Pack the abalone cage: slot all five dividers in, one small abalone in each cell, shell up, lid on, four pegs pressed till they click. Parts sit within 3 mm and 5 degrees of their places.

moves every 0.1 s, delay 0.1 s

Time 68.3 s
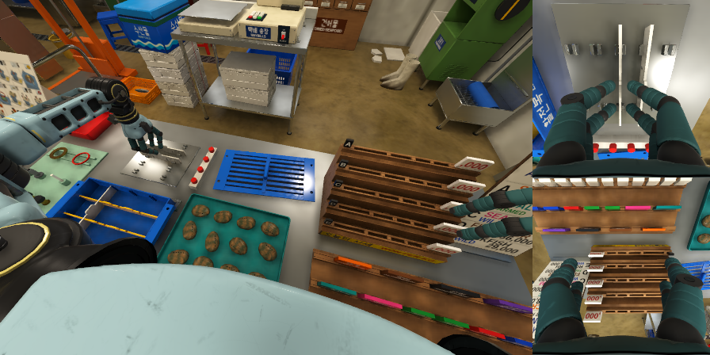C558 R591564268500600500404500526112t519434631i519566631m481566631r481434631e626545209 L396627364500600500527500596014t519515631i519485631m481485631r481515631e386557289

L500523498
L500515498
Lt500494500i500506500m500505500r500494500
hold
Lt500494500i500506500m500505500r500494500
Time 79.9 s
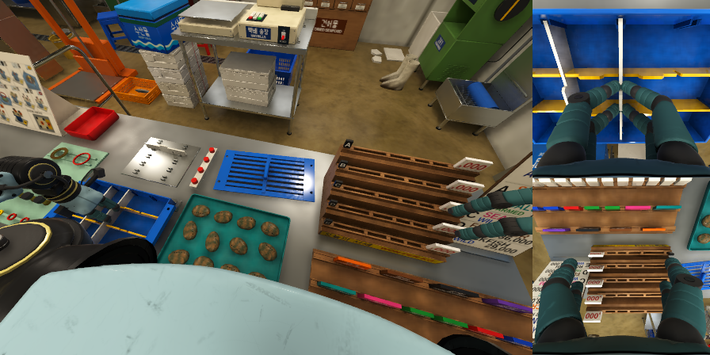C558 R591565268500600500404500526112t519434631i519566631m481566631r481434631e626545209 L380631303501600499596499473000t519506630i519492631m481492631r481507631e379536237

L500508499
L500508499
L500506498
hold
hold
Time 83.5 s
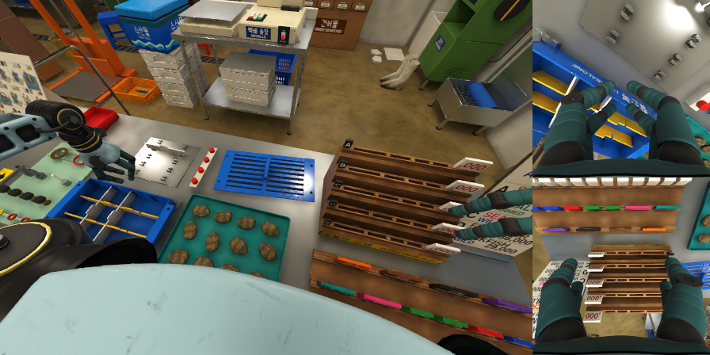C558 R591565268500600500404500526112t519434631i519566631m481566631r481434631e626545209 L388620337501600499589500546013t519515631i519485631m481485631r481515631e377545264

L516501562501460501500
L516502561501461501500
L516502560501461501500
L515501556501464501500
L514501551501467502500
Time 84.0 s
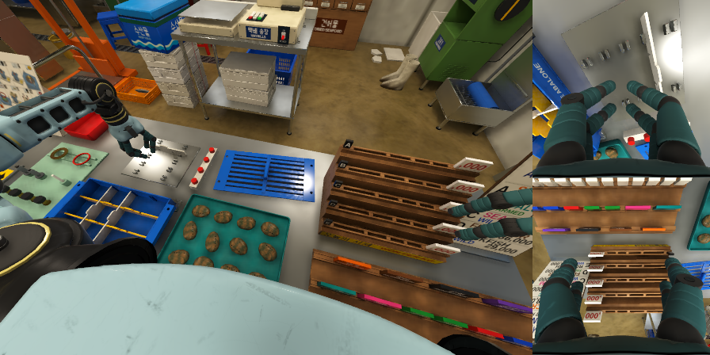C558 R591565268500600500404500526112t519434631i519566631m481566631r481434631e626545209 L395620363501600499551500586013t519515631i519485631m481485631r481515631e385555287

L511501540501474502500
L508500530501480502500
L505500517501488501500
hold
L501500502
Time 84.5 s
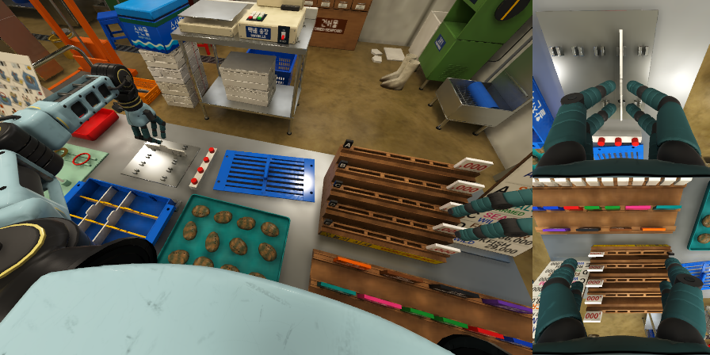C558 R591565268500600500404500526112t519434631i519566631m481566631r481434631e626545209 L398620374501600499527501596013t519515631i519485631m481485631r481515631e393558297

hold
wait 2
L501509497501500500500
L501518496
L501526495
L501529495
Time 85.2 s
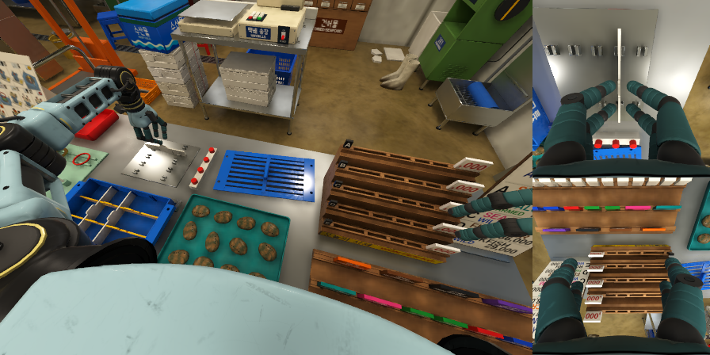C558 R591565268500600500404500526112t519434631i519566631m481566631r481434631e626545209 L399624375500600500526500597013t519515631i519485631m481485631r481515631e394560298

L501527496
L501523497
L501515498
Lt500496500i500505500m500505500r500495500
hold
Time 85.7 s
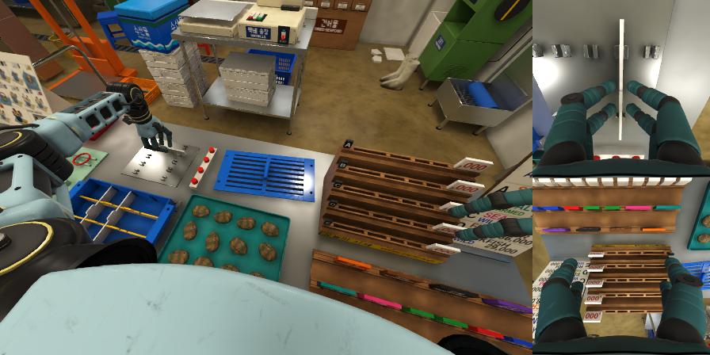C558 R591565268500600500404500526112t519434631i519566631m481566631r481434631e626545209 L399634374500600500526500597013t519515631i519485631m481485631r481515631e395562298

Lt500496500i500506500m500505500r500495500
Lt500496500i500506500m500505500r500495500
Lt500496500i500506500m500505500r500495500
Lt500496500i500505500m500505500r500495500
Lt500498499i500505498m500504498r500495498
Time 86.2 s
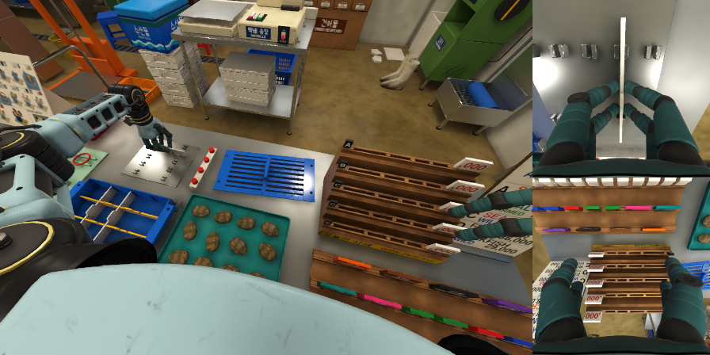C558 R591565268500600500404500526112t519434631i519566631m481566631r481434631e626545209 L399634374500600500526500597001t519509631i519492632m481491631r481509632e395562298

Lt500494496i500513493m500512494r500488494
Lt500489494i500519489m500518490r500482490
L500500499i500519489m500519490r500481489
L500498499m500518490
L500491499r500482490
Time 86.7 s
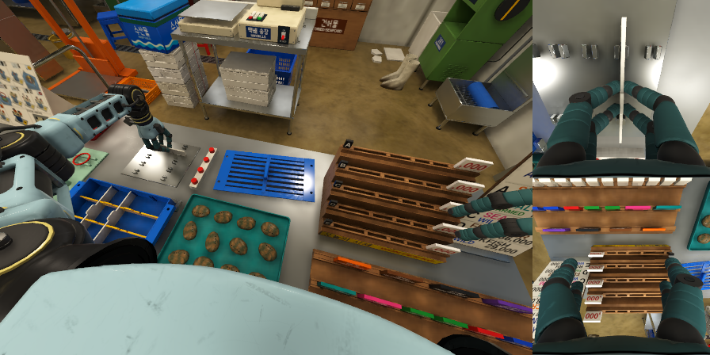C558 R591565268500600500404500526112t519434631i519566631m481566631r481434631e626545209 L399634374500600500526500597000t519508630i519493631m481493631r481507631e395562298

L500481498
L500467497
L500458492500502500500
L500462477500512500500
L500474460499523500500
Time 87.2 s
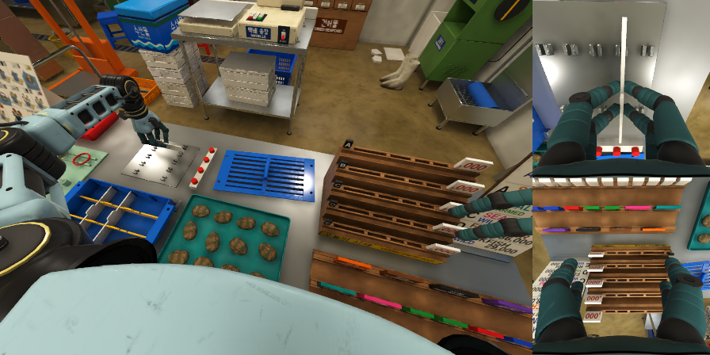C558 R591565268500600500404500526112t519434631i519566631m481566631r481434631e626545209 L399623373500600500528500596000t519508630i519494631m481493631r481508631e391558294

L500487445498532499500
L500495437497537499500
L500499433497539498500
L501501432497540498500
L501502431497540498500e484480451
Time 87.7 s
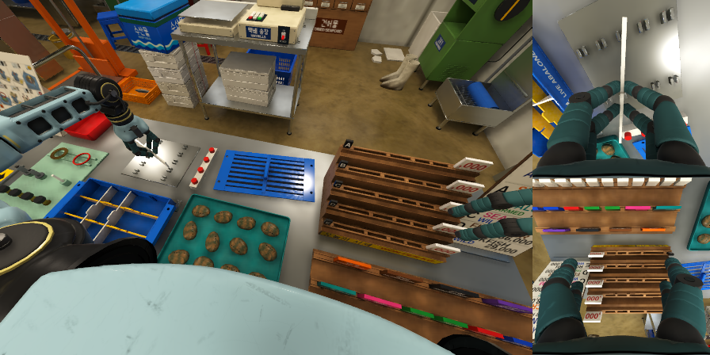C558 R591565268500600500404500526112t519434631i519566631m481566631r481434631e626545209 L399619351500600499568501574000t519508630i519494631m481493631r481508631e379550275

L501502431497540498500
L501502431496540498500
L500502431496540498500
L500502431496540499500
L500502432497539499500e504481449
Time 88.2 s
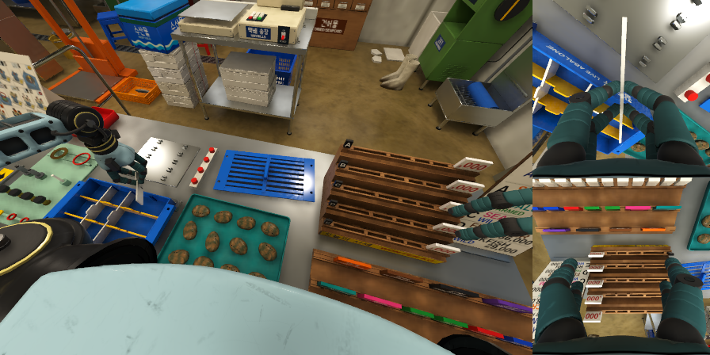C558 R591565268500600500404500526112t519434631i519566631m481566631r481434631e626545209 L399619326500600496595502531000t519508630i519494631m481493631r481508631e376542257

L501502437497536498500
L501501444497532498500
L501501456497525499500
L500501467498518499500
L500501480499511499500
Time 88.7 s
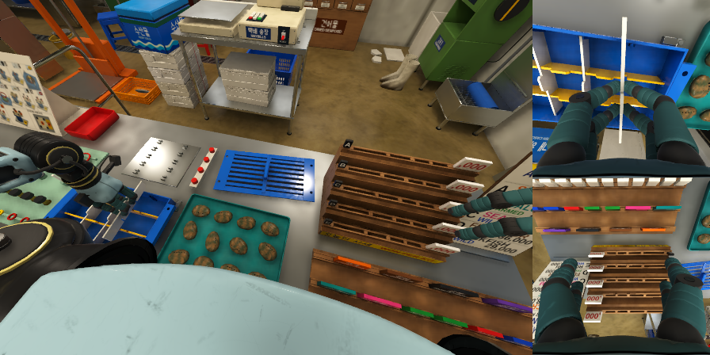C558 R591565268500600500404500526112t519434631i519566631m481566631r481434631e626545210 L399620301498600493598501480000t519508630i519494631m481493631r481507631e380533236

hold
hold
hold
L499501499499500500500
hold
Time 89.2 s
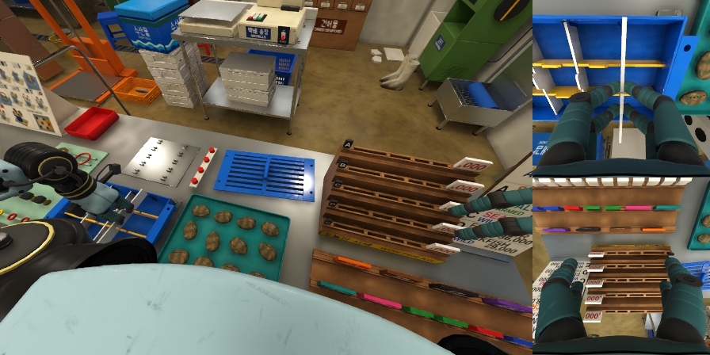C558 R591565268500600500404500526112t519434631i519566631m481566631r481434631e626545209 L398620297498600493596500473000t519508630i519494631m481493631r481507631e381532234

L500500499
hold
hold
L500501499
L499504499501499500500
L499506499
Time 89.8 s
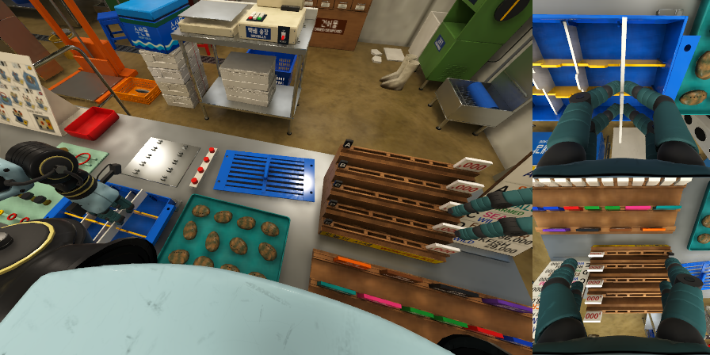C558 R591565268500600500404500526112t519434631i519566631m481566631r481434631e626545209 L398620298498600492596500474000t519508630i519494631m481493631r481507631e380532234

L500507500
L500507502500499500500
L501506503
L500505501502499500500
L500503499504500499500
